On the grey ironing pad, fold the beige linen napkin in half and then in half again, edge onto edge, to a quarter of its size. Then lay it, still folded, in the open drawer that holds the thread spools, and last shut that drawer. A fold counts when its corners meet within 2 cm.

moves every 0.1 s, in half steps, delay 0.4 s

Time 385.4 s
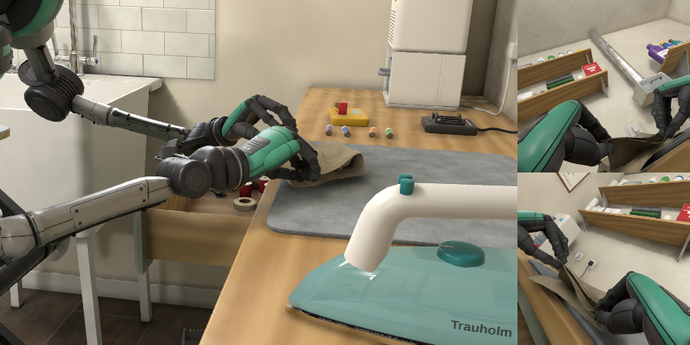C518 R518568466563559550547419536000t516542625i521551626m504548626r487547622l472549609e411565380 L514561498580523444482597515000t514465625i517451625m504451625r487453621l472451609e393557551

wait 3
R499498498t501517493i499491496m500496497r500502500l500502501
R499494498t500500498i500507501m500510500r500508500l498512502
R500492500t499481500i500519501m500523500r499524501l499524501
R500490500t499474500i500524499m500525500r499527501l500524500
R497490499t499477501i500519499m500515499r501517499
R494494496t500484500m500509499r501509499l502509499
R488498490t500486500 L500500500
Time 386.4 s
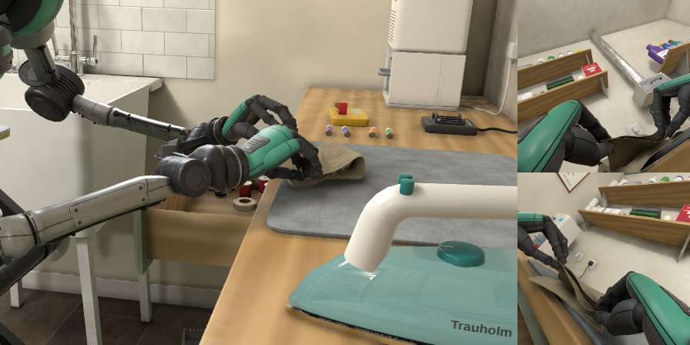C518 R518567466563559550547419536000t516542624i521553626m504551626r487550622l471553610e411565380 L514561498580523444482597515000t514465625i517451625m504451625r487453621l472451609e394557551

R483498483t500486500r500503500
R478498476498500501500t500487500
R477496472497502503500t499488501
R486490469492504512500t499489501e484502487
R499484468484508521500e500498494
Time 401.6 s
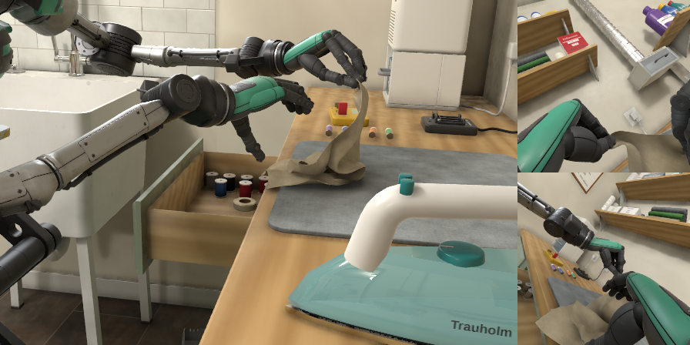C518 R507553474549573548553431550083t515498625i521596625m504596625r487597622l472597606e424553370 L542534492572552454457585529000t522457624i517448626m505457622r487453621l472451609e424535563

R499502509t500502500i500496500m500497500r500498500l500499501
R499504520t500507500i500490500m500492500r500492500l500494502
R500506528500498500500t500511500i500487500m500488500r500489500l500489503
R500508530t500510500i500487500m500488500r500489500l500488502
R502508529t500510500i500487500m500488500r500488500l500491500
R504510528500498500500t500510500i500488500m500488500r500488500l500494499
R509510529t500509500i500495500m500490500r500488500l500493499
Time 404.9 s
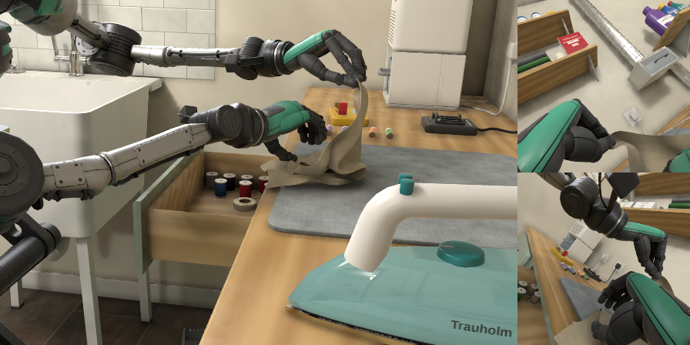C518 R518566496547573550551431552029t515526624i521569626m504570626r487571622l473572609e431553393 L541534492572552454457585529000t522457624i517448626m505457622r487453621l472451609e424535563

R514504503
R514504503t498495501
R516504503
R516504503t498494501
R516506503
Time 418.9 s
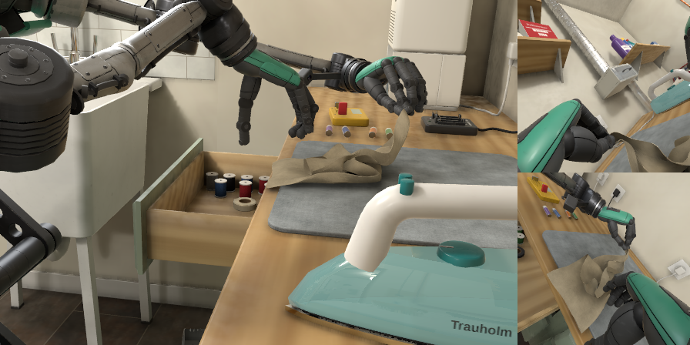C518 R507553467507600503592492538070t515497625i519599625m504564613r488569616l474578611e446528380 L563545489539558429475581553000t522456624i517448626m505457622r487453621l472451609e461520531

Rm500500499r501500498l500501496
R506500504501502502500t500511502i499495502r500500498l500500497
R518500513500504504500t500516502i499489502e513474517
R527500520496504508500t500515501i500489501e519462527
R532498522496504508500t500511500i500488500
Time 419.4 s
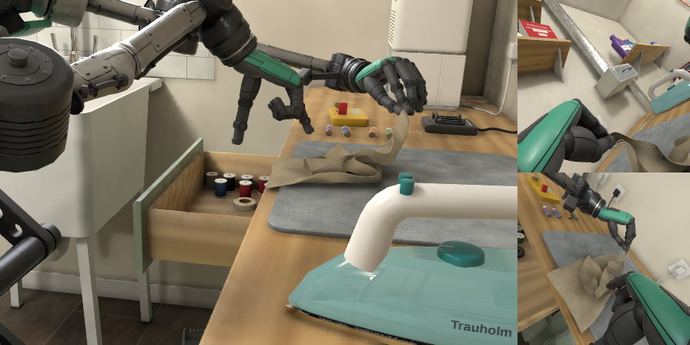C518 R507553467507600503592492538072t515488623i516606624m506543575r490540568l478539562e446528380 L563545489539558429475581553000t522456624i517448626m505457622r487453621l472451609e461520531

R534502522497506510500t500503500i500490500
R536500521497506510500t500503500i500495500
R534500522497506510500t500503500
R534500523496504508500t500510499i500494500m500500498r500500498l501501498e511466551
R532506522496504508500t500499500i500499500m500500499r500501500l501500500e507462547
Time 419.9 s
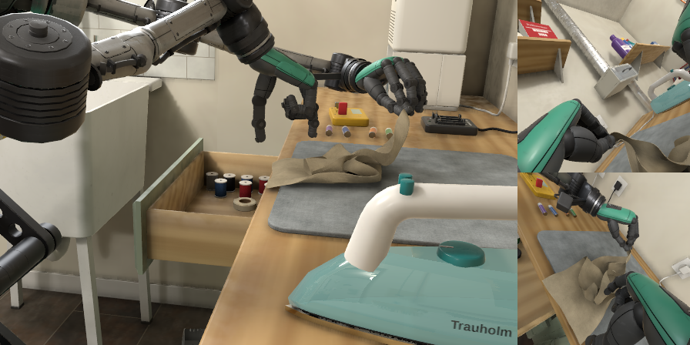C518 R512554471502600501594498535045t515506625i515590625m506543575r490540566l478539560e449523386 L563545489539558429475581553000t522456624i517448626m505457622r487453621l472451609e461520531

R529514519498504505500t500506500i500491500m500500499r500500499l500500499e505466541
R521524516t500496500i500502500m500500501r500500501l500500501e501478532
R512534510e501488519
R507536506e501492508
R503538503e501496504
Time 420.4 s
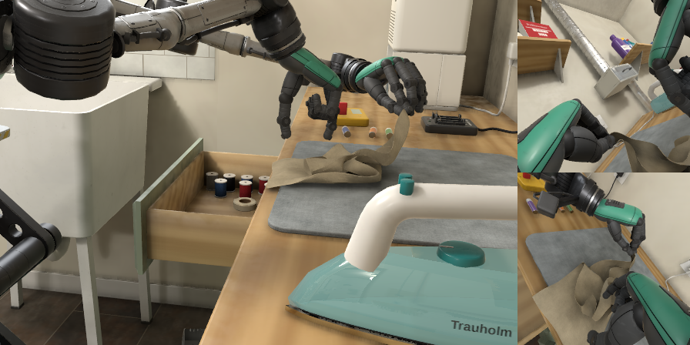C518 R520554476494600498595507531036t515512624i515583626m506543573r490540565l479539559e452515399 L563545489539558429475581553000t522456624i517448626m505457622r487453621l472451609e461520532

R501534502e501500502
R500528500
R498520501
hold
hold
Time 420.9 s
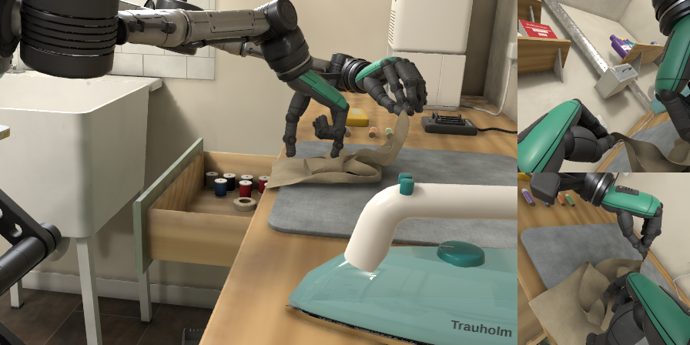C518 R524564478492600497595508530041t515509624i515585626m506543574r490540566l479539560e452512404 L563545489539558429475581553000t522456624i517448626m505457622r487453621l472451609e461520531

hold
R499500498t500506500i500495500
Rt500512500i500489500
R499500496t500512500i500489500
Rt500510500
R497500497t500503499i500495499l500500499
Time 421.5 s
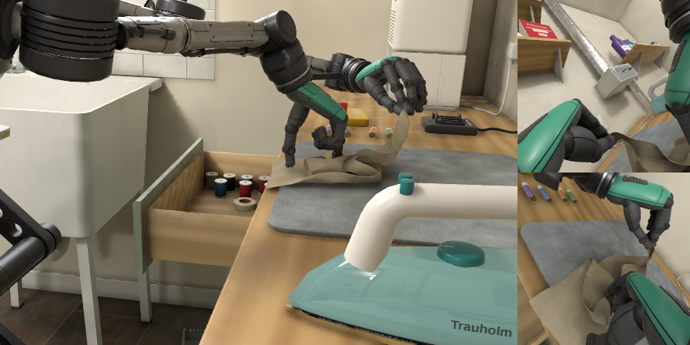C518 R524567478493600497595508530040t515509624i515585626m506543574r490540566l479539560e452513405 L563544489539558429475581553000t522456624i517448626m505457622r487453621l472451609e461520531

R497498499t500498500i500497500l501500500
R497494499t500498500i500499500l501500500
R497492499t501507499i501493499m500500499r500500499l500500499
R496490500t500501500i500498500m500500501r499500500l499500500
R496490501t500503500i500496500m500501500r499500500
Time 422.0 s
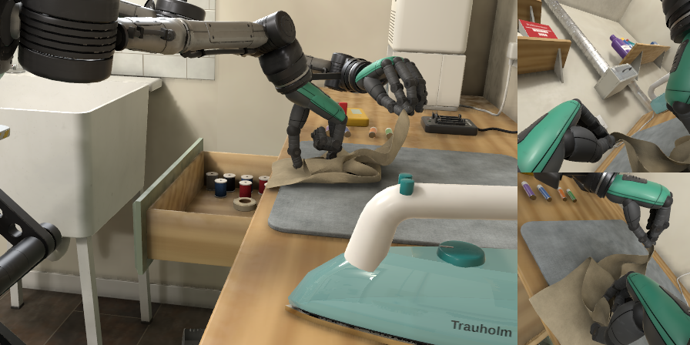C518 R523567478493600497595508530021t515523624i515573625m506543574r490540566l479539560e452513404 L563545489539558429475581553000t522456624i517448626m505457622r487453621l472451609e461520531

R498490501t500509498i501490498m500500498r500500498l500500498
R498490501t500501500i500498500m501500500r501500500l501500500
Rt499497501i499504501m500500501
hold
R499498498
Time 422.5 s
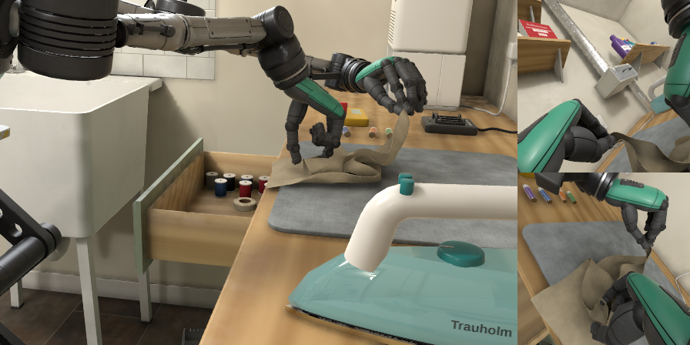C518 R523566478493600497595508530017t516524624i516569625m506543574r489540566l478539559e452512403 L563545489539558429475581553000t522456624i517448626m505457622r487453621l472451609e461520531

hold
hold
hold
R501498502t500504500i500496500
R501494502t500507500i500494500
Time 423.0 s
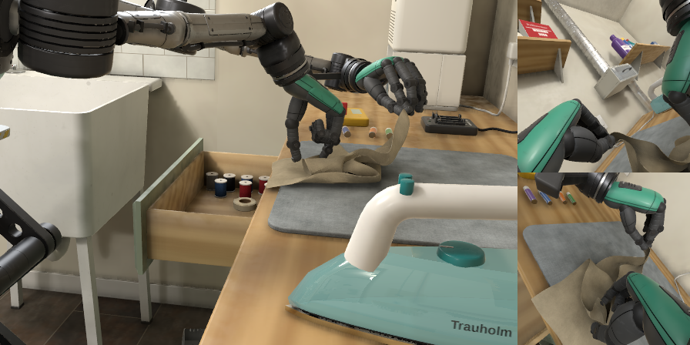C518 R522565478493600497595508530017t515524625i515569626m506544574r490540566l479539559e452512403 L563545489539558429475581553000t522456624i517448626m505457622r487453621l472451609e461520531

R501492502i500494500
R501492502t500505500i500493500
Rt500505500i500493500
R501498502t500505500i501493500
R503498501t500505500i501493500
Rt500505500i501493499
R501498502t500505500i501492499
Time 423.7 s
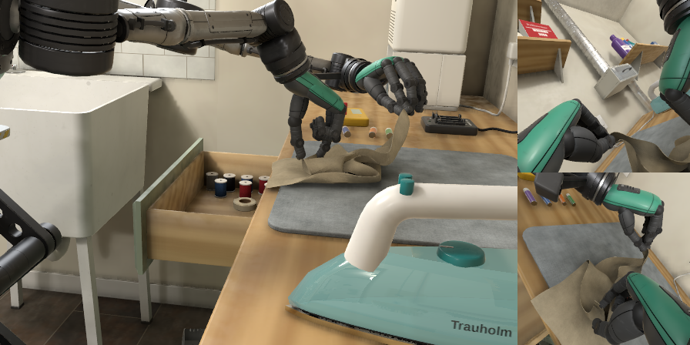C518 R523563478493600497595508530007t515531625i515562626m506544574r490540566l479539559e452511403 L563545489539558429475581553000t522456624i517448626m505457622r487453621l472451609e461520531

R499498503t500505500i501494498
Rt500506500
Rt500509499
hold
Rt501509497i501495498
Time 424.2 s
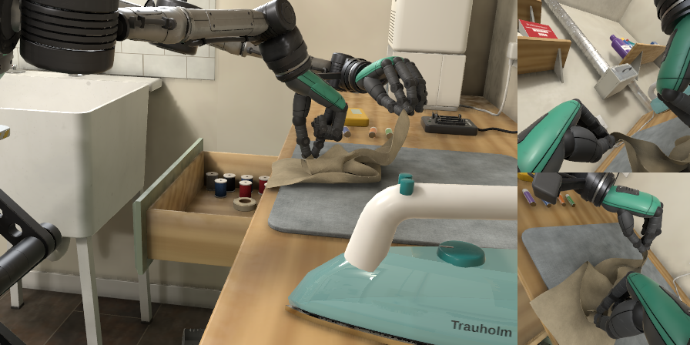C518 R523563478493600497595508530000t515537625i517552626m506544574r490540566l479539559e452511404 L563545489539558429475581553000t522456624i517448626m505457622r487453621l472451609e461520531

Rt502515494i502489495m500500497r500500498l500500498
Rt503522491i503483492r500500497
Rt503523491i503483492m500500497l501500497
Rm500500497r500500497
Rm500500497r500500497l501501498
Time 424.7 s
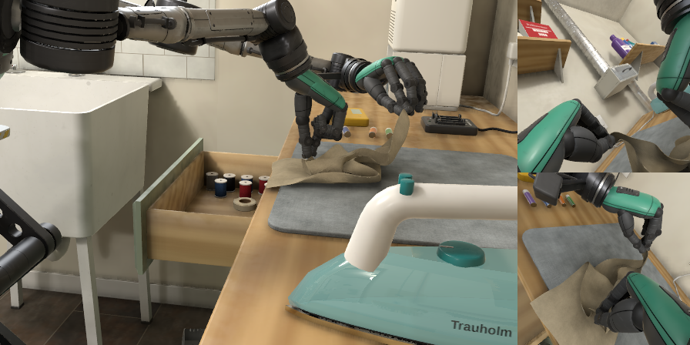C518 R523563479493600497595508530000t514538626i517548625m506544574r490540566l479539559e452511404 L563545489539558429475581553000t522456624i517448626m505457622r487453621l472451609e461520531

Rm500500497l500500498
Rm500500497r500500497l500500498
R500496500m500500497l500500498
R500486504502498495500m500500497r500501497l500501498
R497474510505496490500m500500497l500501498
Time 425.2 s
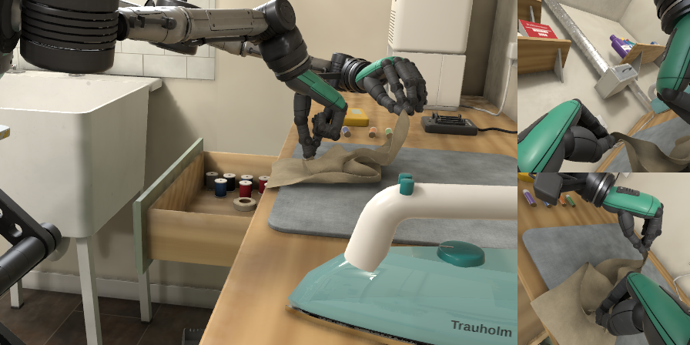C518 R523563479493600497595508530000t512540625i517547624m506544569r491540561l479540556e452511404 L563545489539558429475581553000t522456624i517448626m505457622r487453621l472451609e461520531

R496468512505492485500m500501498r499501498
R496466512505490485500m500501498r499501499l500501499
R498466518505490485500r499501499l500501499
R501468521507488485500t503503499i499503501m500500502r500501501l500500501
R501472525507486485500m500499506r500500505l501499504
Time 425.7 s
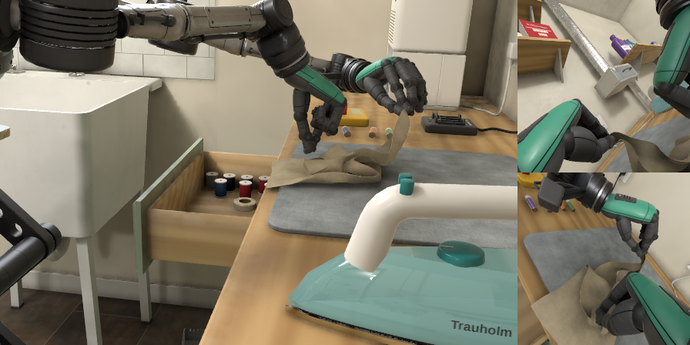C518 R523560480496600499595504531000t512540625i517547624m506544564r491541557l479540552e452510403 L563545489539558429475581553000t522456624i517448626m505457622r487453621l472451609e461520531

R501474525507486485500t503505499i500501500m500499508r500499506l501498505
R500476523507488485500t503513497i502491497m500500501r500500501l501500500
R501480519506490487500t502508498i501495498m500500497r500501498l500501498
Rt502506498i501496499m500500498l500501499e501492497
R501496504501498497500t501501499i499501500m500500502r500500501l500499501
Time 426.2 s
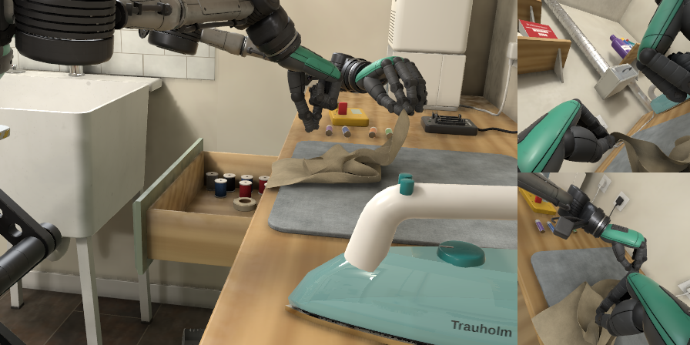C518 R523552485510599505591489541000t513539625i517551625m506544565r490542558l478541553e453508399 L563545489539558429475581553000t522456624i517448626m505457622r487453621l472451609e461520531

Rm500500505r500499504l500499503
Rt501503499i500501500m500500505r500499505l500499504
hold
Rt501503499m500500502r500500502l501500502
Ri500502500m500500502r500500502
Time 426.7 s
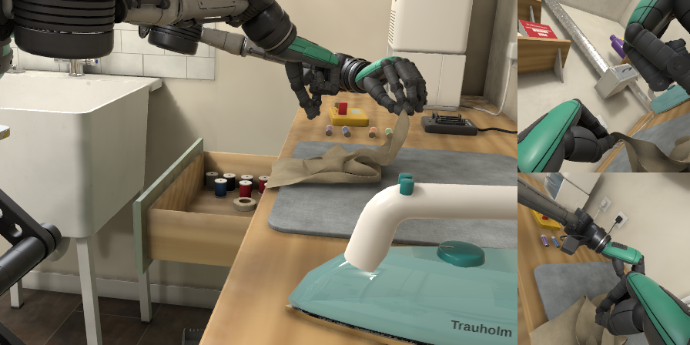C518 R524548489518598509586480546000t513539625i517550625m506544567r490542560l479541554e453507398 L563545489539558429475581553000t522456624i517448626m505457622r487453621l472451609e461520531

Rl500500501
hold
Rt502504499
hold
Rt501504499
Rt501504499
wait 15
R500504494499502503500t501502499i500504501
R500508489498504505500t501493501i499513503
R499510485496506508500t501479500i498527502
R498512484497508510500t501472499i498530501
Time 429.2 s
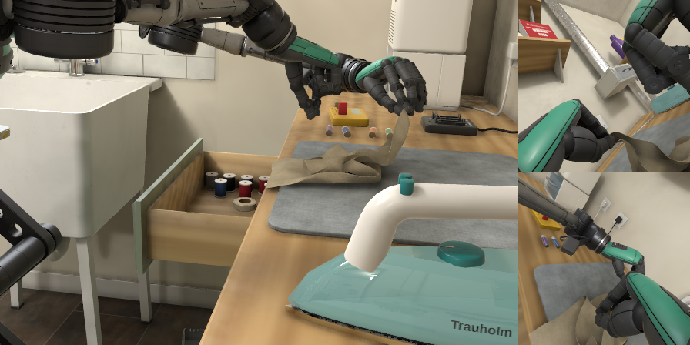C518 R524549489518598509586480546000t514538625i518549625m506544574r490541566l478539559e453507398 L563545489539558429475581553000t522456624i517448626m505457622r487453621l472451609e461520531

R499512481495508510500i498523498
R500512483495508510500i499512498
R500512483495508508500t500497500
R500512483495508508500i500501499
R500514483495508510500
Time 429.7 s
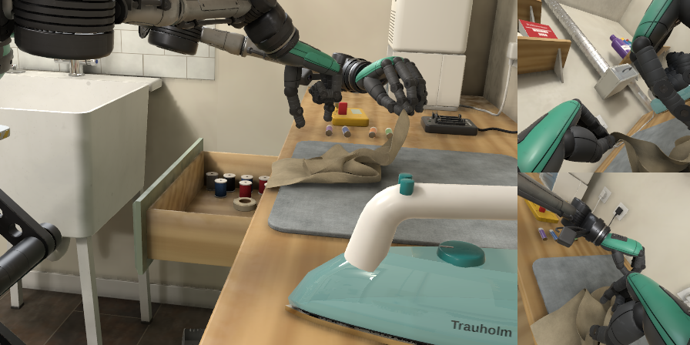C518 R524551486512599506589486542029t515516625i516577627m506544574r490541566l478539559e453507398 L563545489539558429475581553000t522456624i517448626m505457622r487453621l472451609e461520531

R499514485497508510500t500501500i500499500
R498516488497508510500
R498518490495506510500
R499520492495504510500
R499520492496504508500
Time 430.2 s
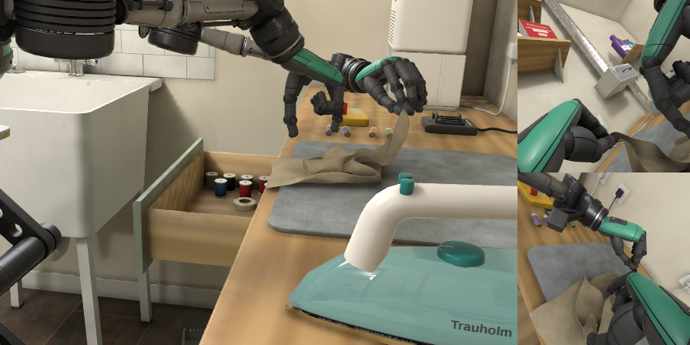C518 R524555481504600502593496536039t515510624i515584625m506544574r490541566l478539559e453507399 L563545489539558429475581553000t522456624i517448626m505457622r487453621l472451609e461520531

R497520493496506508500
R498520494496504508500
R499522496498502505500
R499522498
R499522498
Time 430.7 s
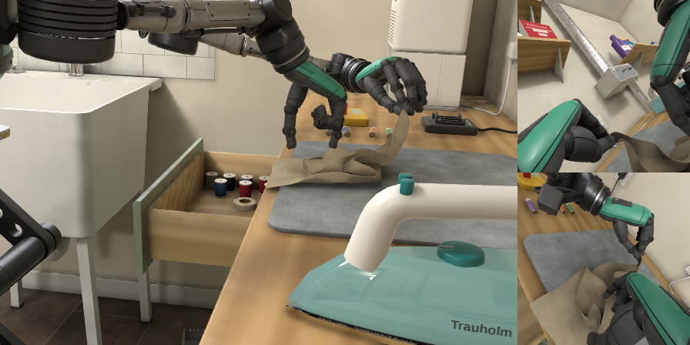C518 R523559479496600499595504532038t515510624i515583626m506544574r490541566l478539559e453508401 L563545489539558429475581553000t522456624i517448626m505457622r487453621l472451609e461520531

R499520498
R499518498
R500514500
R500508500
hold
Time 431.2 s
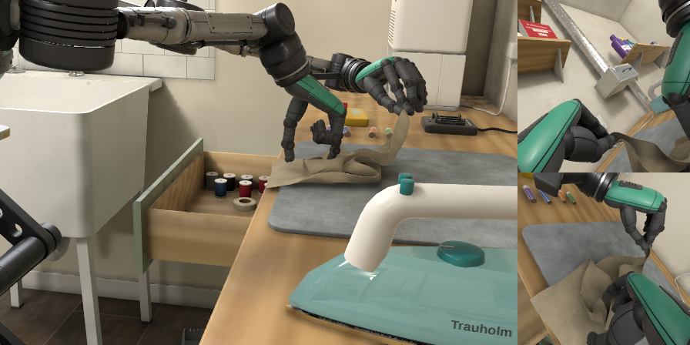C518 R523566478492600497595508530038t515510624i515583626m506544574r490541566l478539559e452510403 L563545489539558429475581553000t522456624i517448626m505457622r487453621l472451609e461520531

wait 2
R498500501t500502500i500498500
R499502503t500504500i500495500
R499502503t500504500
R499500503t500504500i500495500
R499500503t500504500i500495500
R499500503t500504500i500495500
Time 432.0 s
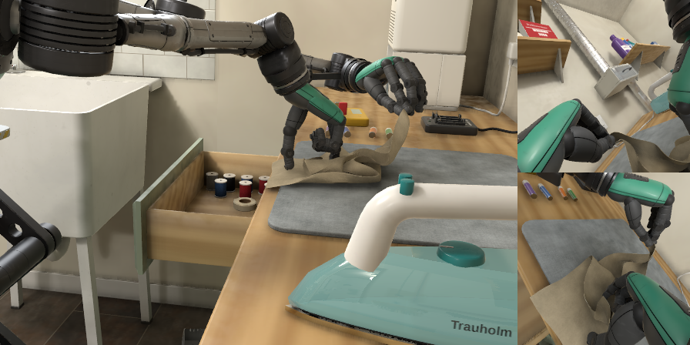C518 R523568478493600497595508530038t515511624i515583626m506544574r490541566l478539559e452512403 L563545489539558429475581553000t522456624i517448626m505457622r487453621l472451609e461520531

R499500503t500504500i500494500
R499498503t500504500i500494500
R499498503t500504500i500494500
R499498503t500504500i500494500
Rt500504500i500494500
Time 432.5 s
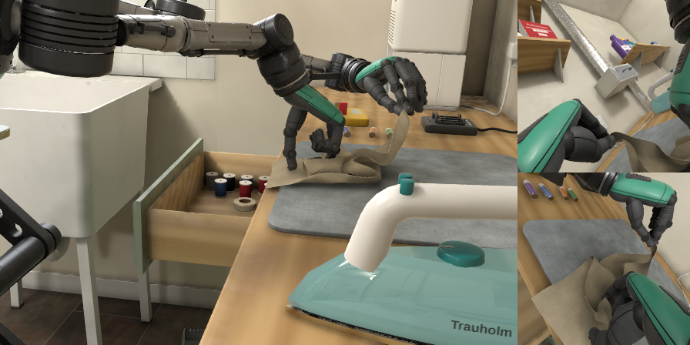C518 R523569478493600497595508530027t515517624i515575626m506544574r490541566l478539559e452512404 L563545489539558429475581553000t522456624i517448626m505457622r487453621l472451609e461520531

Rt500504500i500494500
R500496500t500504500i500494500
Rt500505500i500493500
R498496501t500505500i501493500
R498496501t500505500i501493500
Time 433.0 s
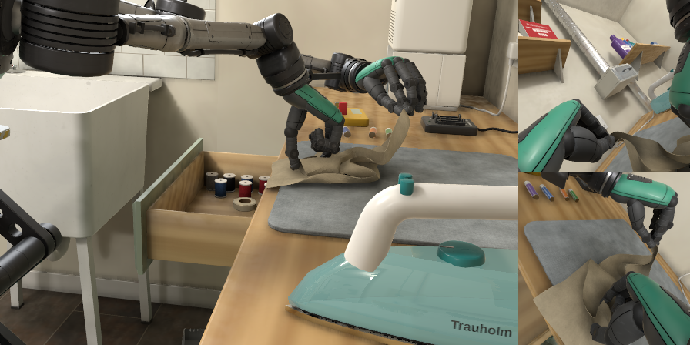C518 R523569479493600497595508530018t515522624i515567626m506544574r490541566l478539559e452512404 L563545489539558429475581553000t522456624i517448626m505457622r487453621l472451609e461520531

R500494500t500505500i501493499
Rt500505500i501493499
Rt500505500i501494499
Rt500505500
Rt500506500i501496499
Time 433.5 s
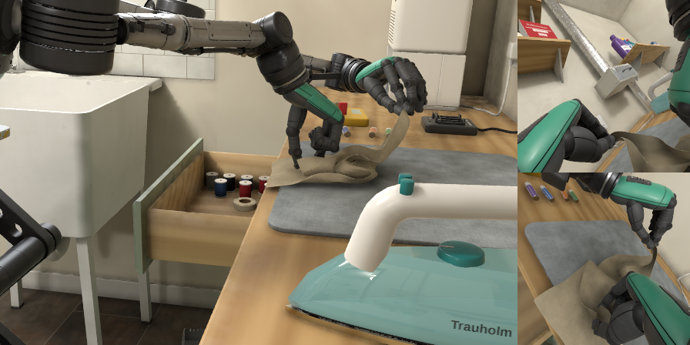C518 R522568479493600497595508530005t515529624i516556626m506544574r490541566l478539559e452511404 L563545489539558429475581553000t522456624i517448626m505457622r487453621l472451609e461520531

Rt500507499
Rt500504499
Rt500510496i501489496m500500499r500500499
Rt502518493i503482492m500500497r500500497l501500498
Rt502523491i504478489
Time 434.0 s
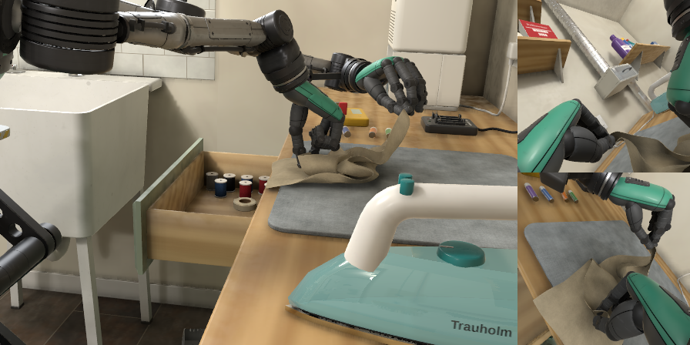C518 R523567479493600497595508530000t515534625i517550625m506544574r490541566l478539559e452511404 L563545489539558429475581553000t522456624i517448626m505457622r487453621l472451609e461520531

Ri504479490m500500497r500500497l501500497
Rm500500497r500500497
Rm500500497l500500498
Rm500500497r500500497l500500498
Rm500500497l500501498
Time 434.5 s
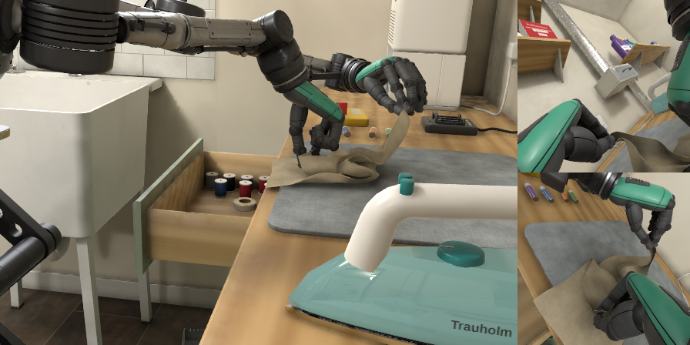C518 R523567479493600497595508530000t515535625i517549625m506544571r490541563l479540558e452511404 L563545489539558429475581553000t522456624i517448626m505457622r487453621l472451609e461520531

Rm500500497r500501497l500501498
Rm500500497l500501498
Rr500501498l500501498
Rm500501498
Rr499501499l500501499
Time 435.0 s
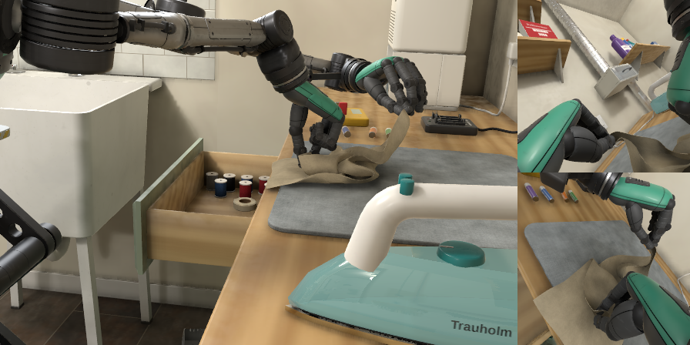C518 R523567479493600497595508530000t515536625i517549625m506544567r490540559l479540554e452511404 L563545489539558429475581553000t522456624i517448626m505457622r487453621l472451609e461520531

Rr499501499
hold
Rr500501499
R500494500502500499500
R499484503502500495500
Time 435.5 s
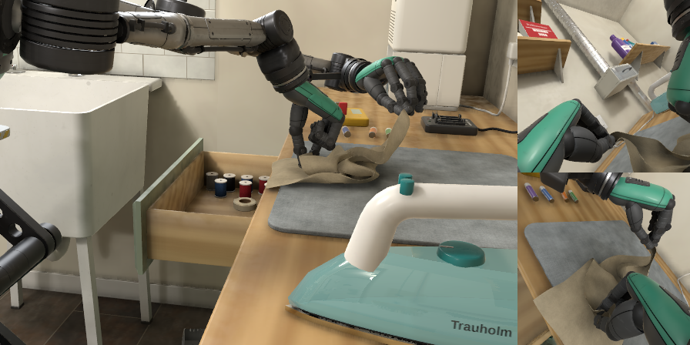C518 R523567479493600497595508530000t514536625i517549625m506545563r490542557l478542551e452511404 L563545489539558429475581553000t522456624i517448626m505457622r487453621l472451609e461520531

R500476504502498493500
R498472507504498492500
R499470509503496490500
R500472511505494490500
R499474513505492490500
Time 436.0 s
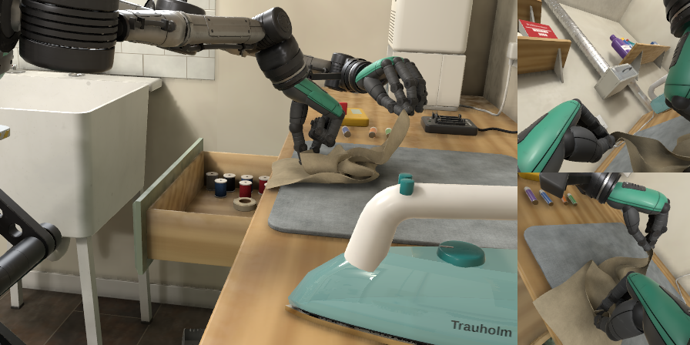C518 R523566479494600498595506530000t514536625i517549625m506545563r490543556l478542551e452511404 L563545489539558429475581553000t522456624i517448626m505457622r487453621l472451609e461520531

R499476515504490488500
R500478517504490488500
R500478517506490487500
R500478517506490487500
R499478515506490487500
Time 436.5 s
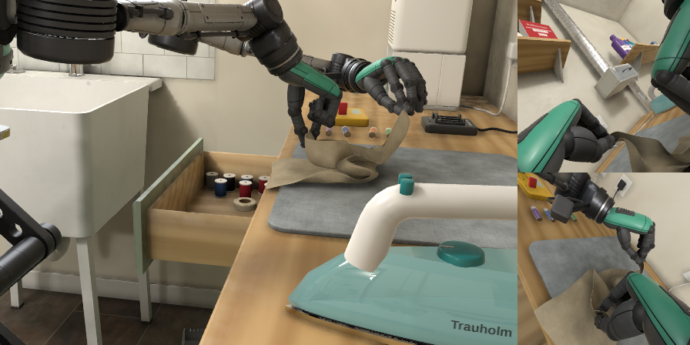C518 R523559482503600502594496535000t513536624i517549625m506545563r490543556l478542551e453508401 L563545489539558429475581553000t522456624i517448626m505457622r487453621l472451609e461520531

R498484511504492492500
hold
hold
R500500500502500499500
hold
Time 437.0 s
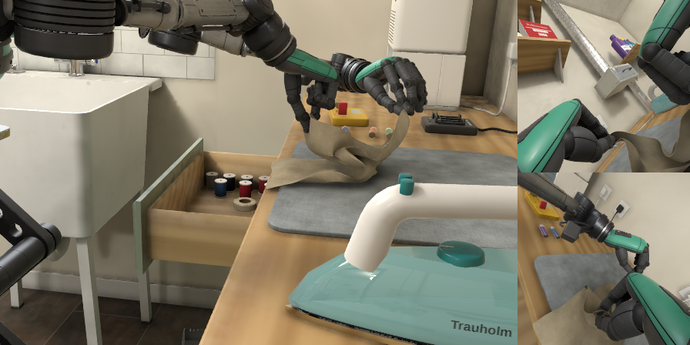C518 R523553487514599507589485543000t512536624i517549625m506545563r490543556l478542551e453507398 L563545489539558429475581553000t522456624i517448626m505457622r487453621l472451609e461520531

hold
hold
hold
R500498500
hold
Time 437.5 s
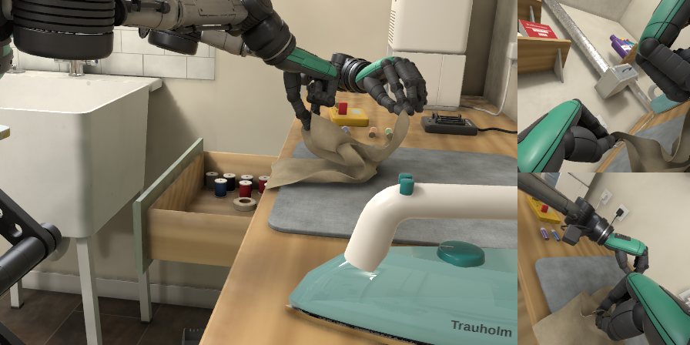C518 R523553487515599508588483544000t511536624i517549625m506545563r490543556l478542551e453507398 L563545489539558429475581553000t522456624i517448626m505457622r487453621l472451609e461520531

hold
hold
hold
hold
hold
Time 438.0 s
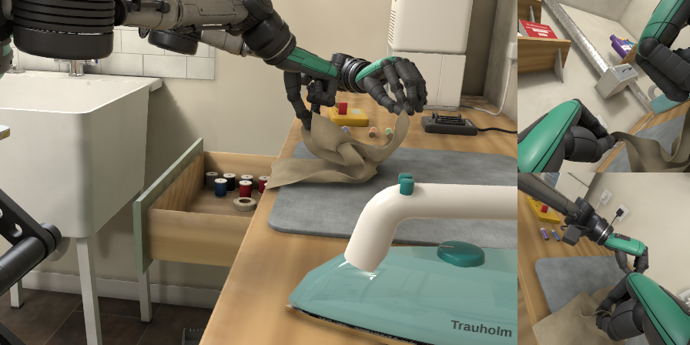C518 R523553487515599508588483544000t511537624i517549625m506545563r490543556l478542551e453507398 L563545489539558429475581553000t522456624i517448626m505457622r487453621l472451609e461520531

hold
hold
hold
hold
hold
hold
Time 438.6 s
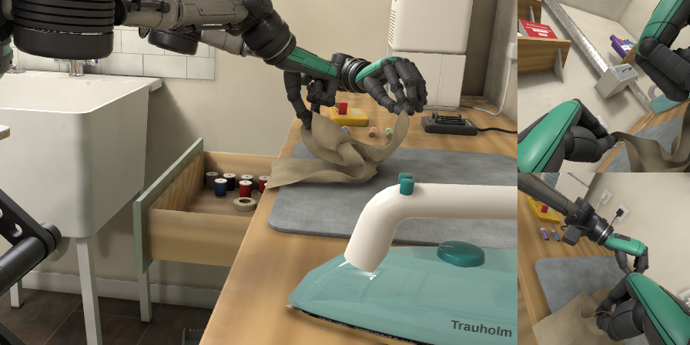C518 R523553487515599508588483544000t510537624i517549625m506545563r490543556l478542551e453507398 L563545489539558429475581553000t522456624i517448626m505457622r487453621l472451609e461520531

hold
hold
hold
hold
hold
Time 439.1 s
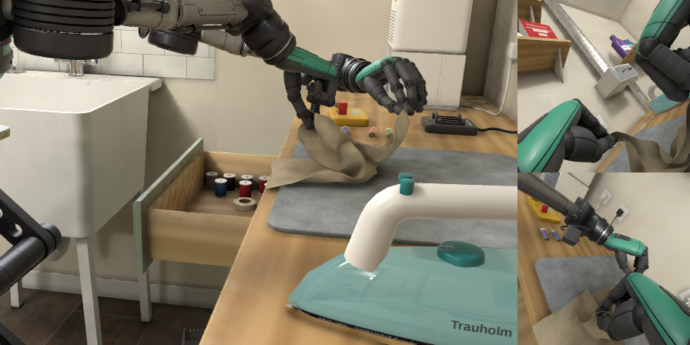C518 R523553487515599508588483544000t509537624i518548625m506545563r490543556l478542551e453507398 L563545489539558429475581553000t522456624i517448626m505457622r487453621l472451609e461520531

hold
hold
hold
hold
hold
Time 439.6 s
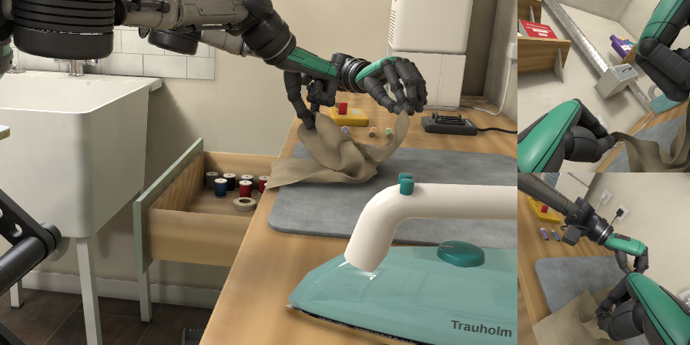C518 R523553487515599508588483544000t508537624i518548625m506545563r490543556l478542551e453507398 L563545489539558429475581553000t522456624i517448626m505457622r487453621l472451609e461520531

hold
hold
hold
hold
hold
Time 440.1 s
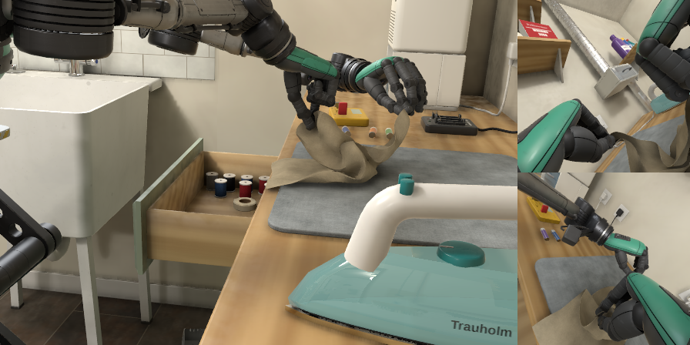C518 R523553487515599508588483544000t508538623i518547624m506545563r490543556l478542551e453507398 L563545489539558429475581553000t522456624i517448626m505457622r487453621l472451609e461520531

hold
hold
Ri503481490
hold
hold
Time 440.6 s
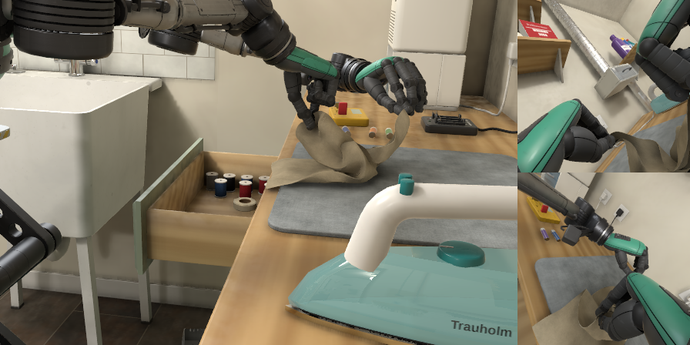C518 R523553487515599508588483544000t507538623i518547624m506545563r490543556l478542551e453507398 L563545489539558429475581553000t522456624i517448626m505457622r487453621l472451609e461520531

hold
Ri503482491
hold
hold
hold
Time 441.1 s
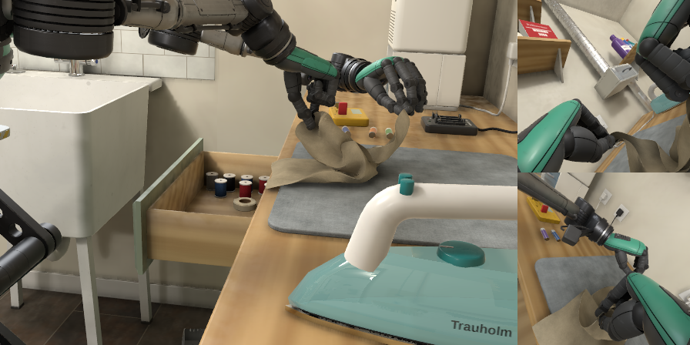C518 R523553487515599508588483544000t506538623i518546624m506545563r490543556l478542551e453507398 L563545489539558429475581553000t522456624i517448626m505457622r487453621l472451609e461520531

hold
hold
hold
hold
hold
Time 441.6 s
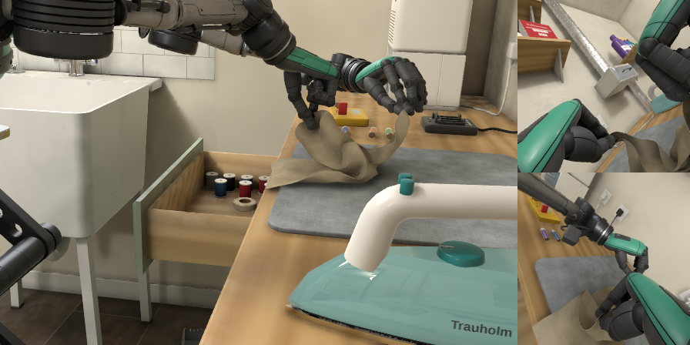C518 R523553487515599508588483544000t506538623i518545623m506545563r490543556l478542551e453507398 L563545489539558429475581553000t522456624i517448626m505457622r487453621l472451609e461520531

hold
hold
hold
hold
hold
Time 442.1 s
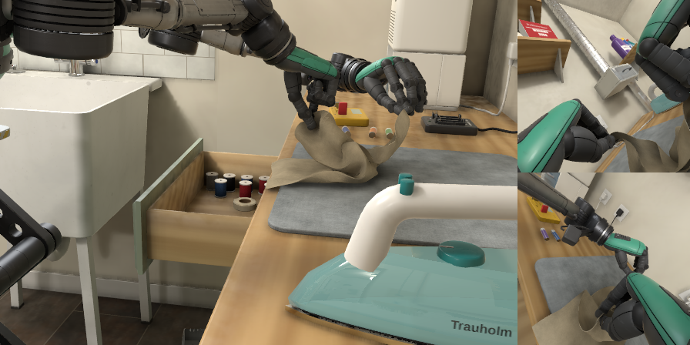C518 R523553487515599508588483544000t505539623i518544623m506545563r490543556l478542551e453507398 L563545489539558429475581553000t522456624i517448626m505457622r487453621l472451609e461520531

hold
hold
Rt512519494
hold
hold
Rt512519494
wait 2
R496502508499498498500 L496500501
R492504518501494497500i501496498 L492500501
R488506526501492497500 L488498502
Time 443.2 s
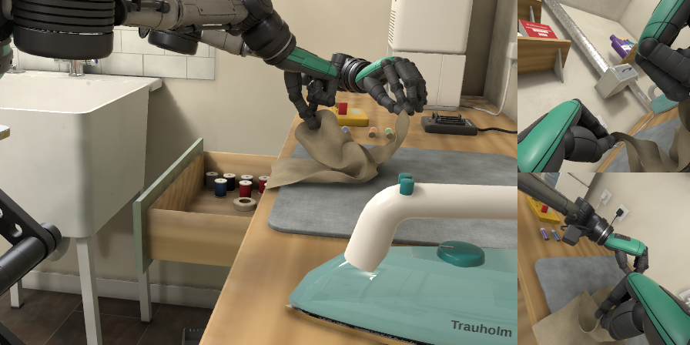C518 R523553487515599508588483544000t504540622i518543623m506545563r490543556l478542551e453507398 L563545489539558429475581553000t522456624i517448626m505457622r487453621l472451609e461520531

R489510528502490495500 L486498503
R486514525502492495500t508507498 L486498503
R483520517504492494500 L485500501
R480522510506494493500 L485500501
R480526503505494492500 L485500501
